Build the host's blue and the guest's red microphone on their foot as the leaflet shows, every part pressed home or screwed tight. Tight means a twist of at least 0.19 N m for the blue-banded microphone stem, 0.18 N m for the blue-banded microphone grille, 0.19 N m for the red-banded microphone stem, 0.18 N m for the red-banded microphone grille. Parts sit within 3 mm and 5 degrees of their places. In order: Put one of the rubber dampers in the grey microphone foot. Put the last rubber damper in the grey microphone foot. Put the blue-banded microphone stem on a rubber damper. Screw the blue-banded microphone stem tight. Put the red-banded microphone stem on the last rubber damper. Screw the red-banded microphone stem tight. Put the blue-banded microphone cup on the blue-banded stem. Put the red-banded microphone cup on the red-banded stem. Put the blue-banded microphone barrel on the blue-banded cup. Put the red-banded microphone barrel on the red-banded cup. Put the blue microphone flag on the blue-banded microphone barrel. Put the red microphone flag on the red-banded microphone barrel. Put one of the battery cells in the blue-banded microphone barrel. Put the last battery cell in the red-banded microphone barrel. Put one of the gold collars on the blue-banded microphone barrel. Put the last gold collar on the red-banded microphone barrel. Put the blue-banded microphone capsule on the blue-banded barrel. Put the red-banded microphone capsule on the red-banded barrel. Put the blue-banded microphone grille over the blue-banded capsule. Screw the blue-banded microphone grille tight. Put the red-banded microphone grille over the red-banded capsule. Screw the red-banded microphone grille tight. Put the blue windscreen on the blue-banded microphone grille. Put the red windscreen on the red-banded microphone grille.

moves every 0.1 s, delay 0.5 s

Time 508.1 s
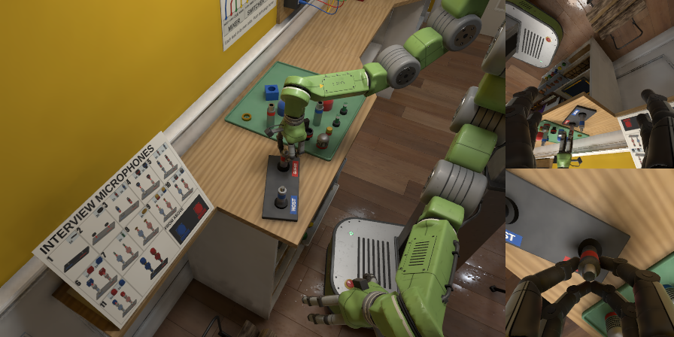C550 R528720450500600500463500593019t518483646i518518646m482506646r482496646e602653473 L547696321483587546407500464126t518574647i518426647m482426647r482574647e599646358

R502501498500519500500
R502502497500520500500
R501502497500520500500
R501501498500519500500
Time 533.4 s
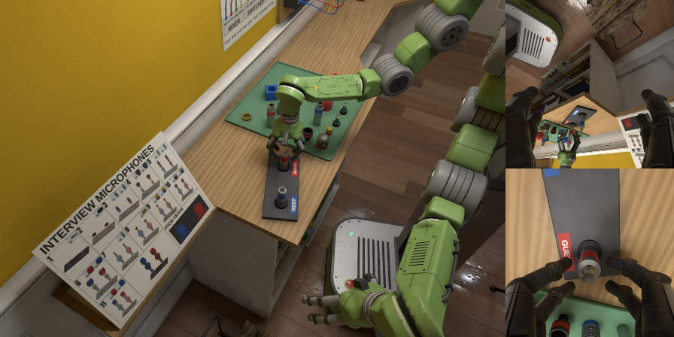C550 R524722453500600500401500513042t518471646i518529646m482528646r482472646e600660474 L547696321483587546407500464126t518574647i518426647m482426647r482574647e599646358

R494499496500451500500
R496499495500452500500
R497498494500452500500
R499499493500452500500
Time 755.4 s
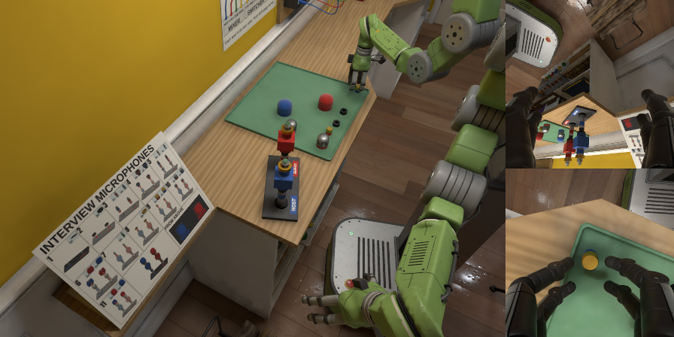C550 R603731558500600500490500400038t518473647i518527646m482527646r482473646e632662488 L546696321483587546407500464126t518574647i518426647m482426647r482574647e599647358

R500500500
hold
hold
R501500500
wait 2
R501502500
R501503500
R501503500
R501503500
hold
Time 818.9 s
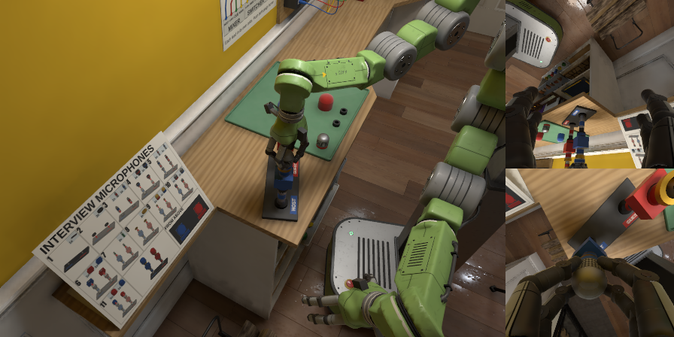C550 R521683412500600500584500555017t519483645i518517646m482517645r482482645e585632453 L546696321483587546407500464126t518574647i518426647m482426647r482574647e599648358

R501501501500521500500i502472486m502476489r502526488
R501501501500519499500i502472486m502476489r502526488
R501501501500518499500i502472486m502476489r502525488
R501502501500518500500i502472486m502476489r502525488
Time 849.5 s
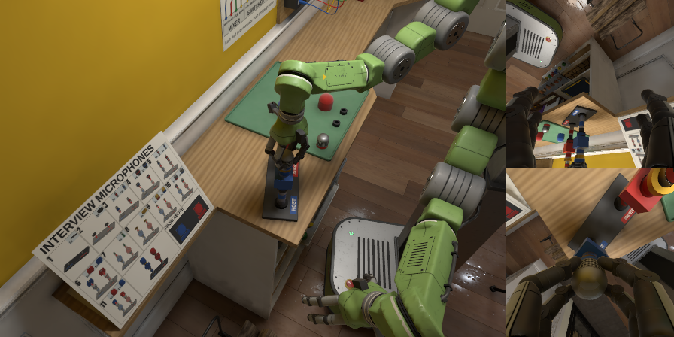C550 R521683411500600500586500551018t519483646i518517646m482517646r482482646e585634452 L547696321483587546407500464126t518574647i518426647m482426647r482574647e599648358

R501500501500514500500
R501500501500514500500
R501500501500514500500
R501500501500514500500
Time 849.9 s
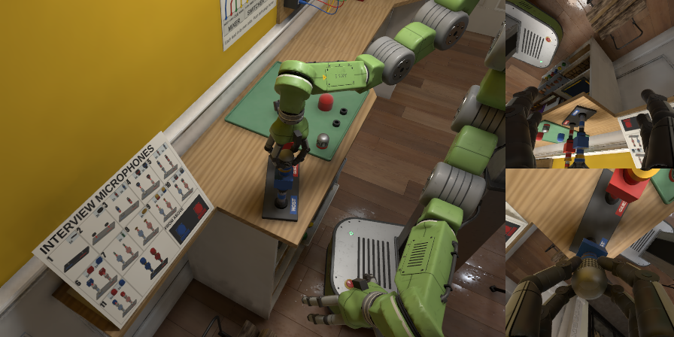C550 R521683411500600501595500532018t519483646i518517646m482517646r482482646e585635452 L546696321483587546407500464126t518574647i518426647m482426647r482574647e599648358

R502500501500514500500
R502501501499514500500
R501501501499514500500
R501500501500514500500
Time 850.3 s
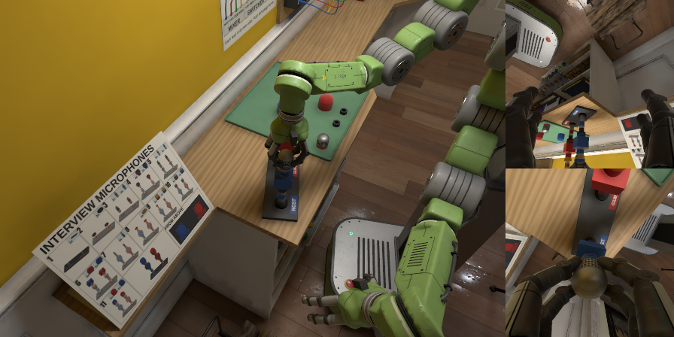C550 R521683411500600501599500512018t519483646i518517646m482517646r482483646e585635452 L546696321483587546407500464126t518574647i518426647m482426647r482574647e599648358

R501500501500513500500
R501500501500513500500
R501501501500514500500
R502500501500514500500
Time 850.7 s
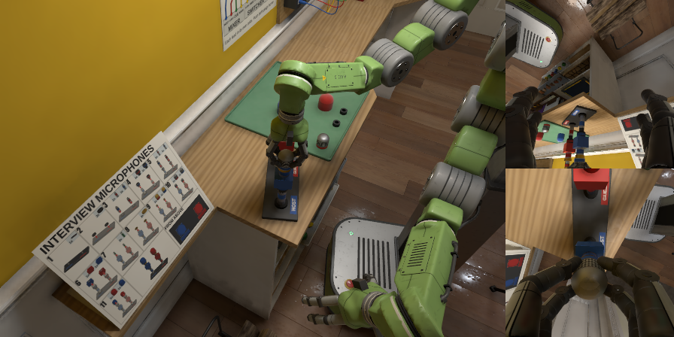C550 R521683411500600500600500490018t519483646i518517646m482517646r482483646e585636452 L546696321483587546407500464126t518574647i518426647m482426647r482574647e599648358

R502500501500514500500
R501500501500514500500
R501500501500514500500i501473487m501473487r501525489
R501500501500514500500i501473487m501473487r501524490
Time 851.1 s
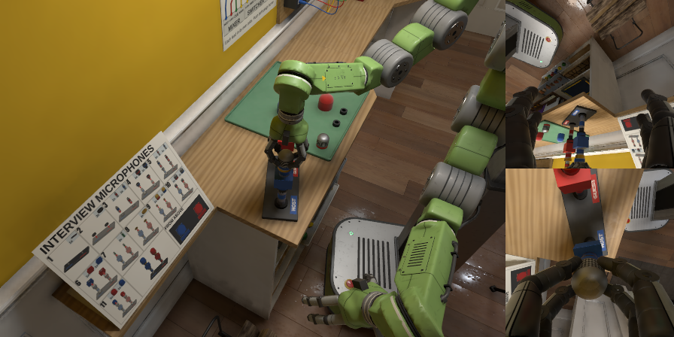C550 R521683411500600500595500470018t519483646i518517646m482517646r482483646e585636452 L546696321483587546407500464126t518574647i518426647m482426647r482574647e599648358

R501500501500514500500i501473487m501473487r501524490
R502500501500514500500i501473487m501473487r501524490
R502500501500514500500i501473487m501473487r501524490
R501501501500514500500i501473487m501473487r501524490
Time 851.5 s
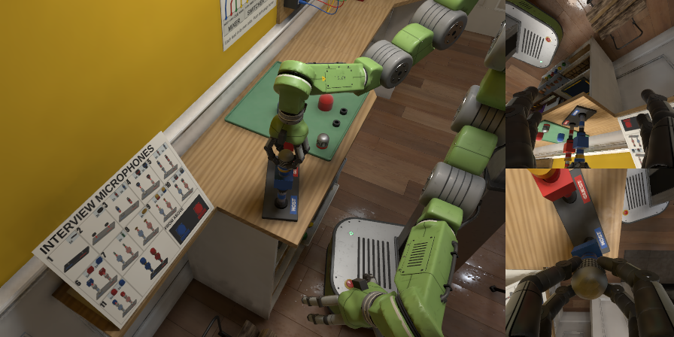C550 R521683411500600500587500451018t519483646i518517646m482517646r482483646e585637452 L546696321483587546407500464126t518574647i518426647m482426647r482574647e599648358

R501500501499514500500i501473487m501473487r501524490
R502500502499514500500i501473487m501473487r501524490
R502500501500514500500i501473487m501473487r501524490
R501500501500514500500i501473487m501473487r502524490
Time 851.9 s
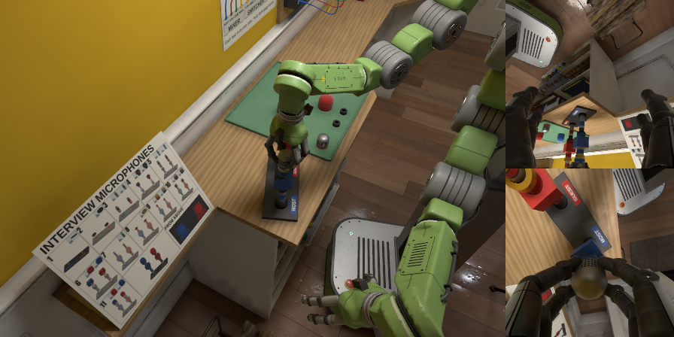C550 R521683411500600501575500434018t519483646i518517646m482517646r482482646e585637452 L546696321483587546407500464126t518574647i518426647m482426647r482574647e599648358

R501500501500513500500i501473487m501473487r502524490
R502500501500509500500i502473487m502473487r502524490
R502500501500506500500i502473487m502473487r502524490
R501500501500505500500i502473487m502473487r502524490
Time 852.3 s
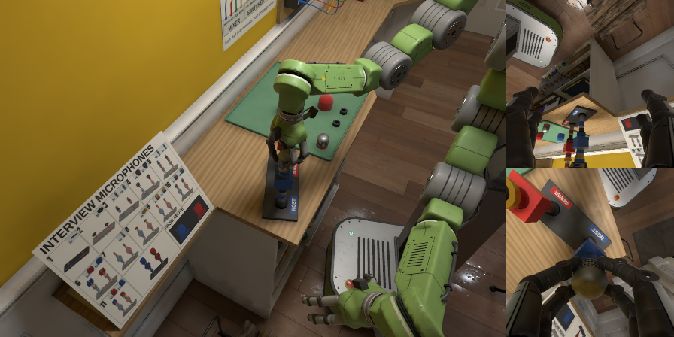C550 R521683411500600500560500420018t519483646i518517646m482517646r482482646e585638452 L546696321483587546407500464126t518574647i518426647m482426647r482574647e599648358

R501500501500505500500i502473487m502473487r502524490
R502499501500498500500i502473487m502473487r502524490
Ri502473487m502473487r502524490
Ri502473487m502473487r502524490
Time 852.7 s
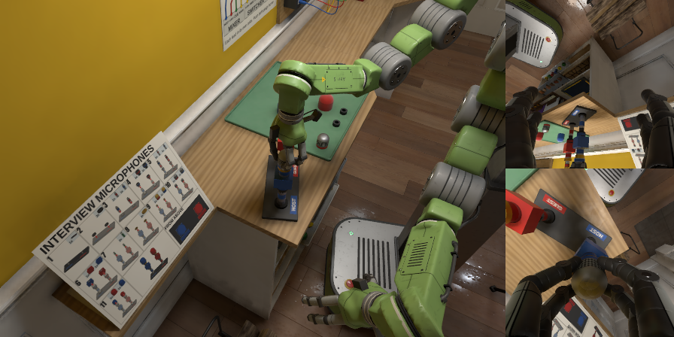C550 R521683411500600500548500412018t519483646i518517646m482517646r482483646e585638452 L546696321483587546407500464126t518574647i518426647m482426647r482574647e599648358

Ri502473487m502473487r502524490
Ri502473487m502473487r502524490
R501499501500501500500i502473487m502473487r502524490
R501499501500502500500t498515494i502480492m502481492r502516494
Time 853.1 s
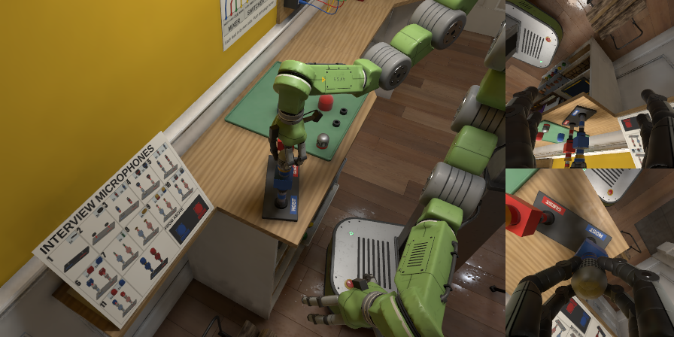C550 R521683411500600500548500412018t519483646i518517646m482516646r482482646e584638452 L546696321483587546407500464126t518574647i518426647m482426647r482574647e599648358

R501499501500503500500i502481492m502481492r502516494
R502499501500503500500i502481492m502481492r502516494
R502500501500504500500t499517493i502478490m502478490r502519493
R501500501499504500500t499519491i502475488m502475488r502522491
Rt499521490i502473486m502472486r502524489
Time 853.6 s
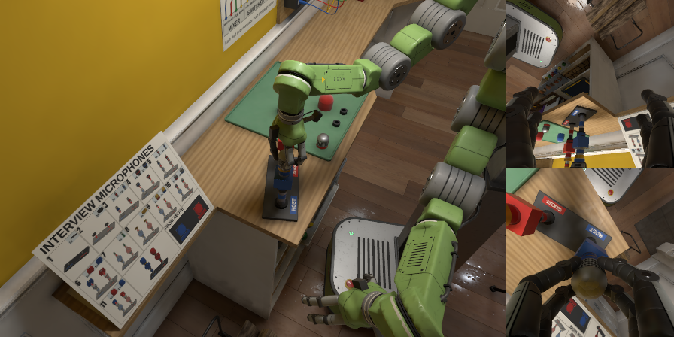C550 R521683411501600500547500411018t519483646i518517646m482516646r482482646e584638452 L546696321483587546407500464126t518574647i518426647m482426647r482574647e599648358

R502499501500501500500i502473486m502472486r502524489
Ri502473487m502472487r502524490
Ri502473487m502473487r502524490
Ri502473487m502473487r502524490
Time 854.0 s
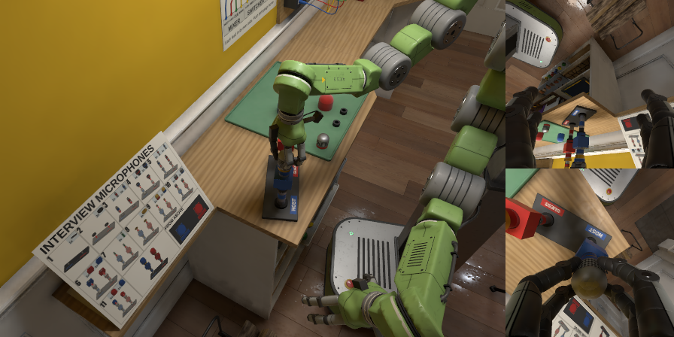C550 R521683411501600500542500409018t519483646i518517646m482517646r482482646e584638452 L546696321483587546407500464126t518574647i518426647m482426647r482574647e599648358

Ri502473487m502473487r502524490
Ri502473487m502473487r502524490
Ri502473487m502473487r502524490
Ri502473487m502473487r502524490
R501499501500502500500i502473487m502473487r502524490
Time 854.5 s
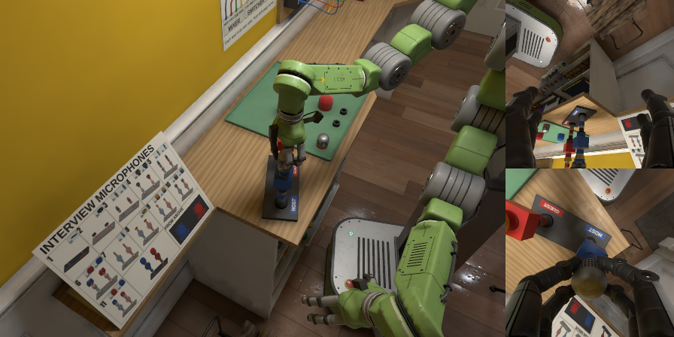C550 R521683411501600500541500409018t519483646i518517646m482517646r482482646e584638452 L546696321483587546407500464126t518574647i518426647m482426647r482574647e599648358

R502499501500503500500i502473487m502473487r502524490
R502499501500505500500i502473487m502473487r502524490
R502499501500507500500i502473486m502473486r502524490
R502499501500507500500i502473486m502472486r502523490
R502499501500507500500i502473486m502472486r502523490
R502499501500506500500i502473487m502473487r502523491
R502499501499505500500i502473487m502473487r502523491
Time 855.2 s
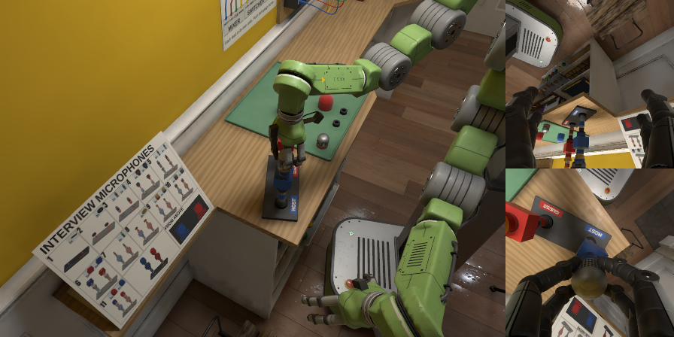C550 R521683411500600500537500407018t519483646i518517646m482517646r482482646e584638452 L546696321483587546407500464126t518574647i518426647m482426647r482574647e599648358

Ri502473487m502473487r502523491
R502499501500503500500i502473487m502473487r502524490
R502499501500503500500i502473487m502473487r503524490
R502499501500503500500i502473487m502473487r503523490
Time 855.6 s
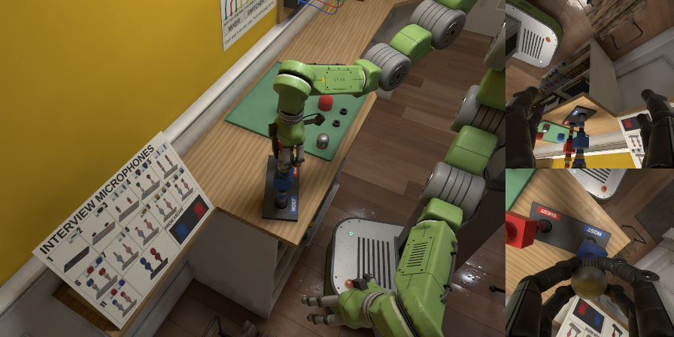C550 R521683411500600501529500404018t519483646i518517646m482517646r482482646e584639452 L546696321483587546407500464126t518574647i518426647m482426647r482574647e599648358

R502499501500504500500i502473487m502473487r503523490
R502499501500506500500i502473487m502472487r503523490
R502499501500507500500i502473487m502473486r503523490
R501499501500507500500i503473487m503473486r503523490
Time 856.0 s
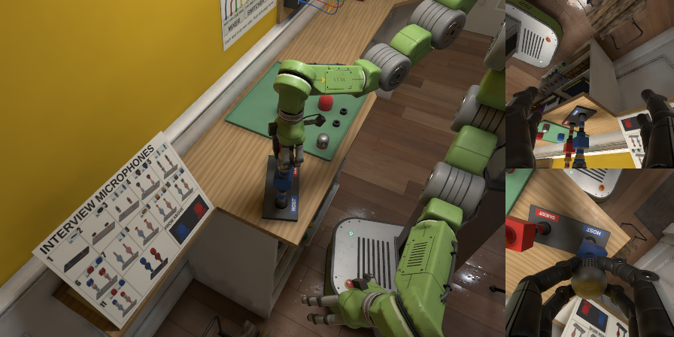C550 R521683411500600500525500403017t519483646i518517646m482517646r482482646e585639452 L546696321483587546407500464126t518574647i518426647m482426647r482574647e599648358

R501499501500506500500i503473487m503473486r503523490
R502499501499505500500i503473487m503473487r503523490
Rt498521490i503473487m503473487r503524490
R501499501500503500500i503473487m503473487r503523491
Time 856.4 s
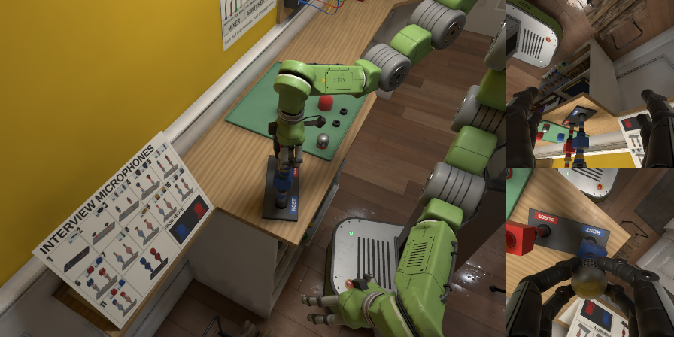C550 R521683411500600500517500402017t519483646i518516646m482517646r482482646e585639452 L546696321483587546407500464126t518574647i518426647m482426647r482574647e599648358

R501499501500503500500i503473487m503473487r503523490
R502499501500503500500i503473487m503473487r503523491
R502499501500503500500i503473487m503473487r503523490
R501499501500505500500i503473487m503473487r503523491
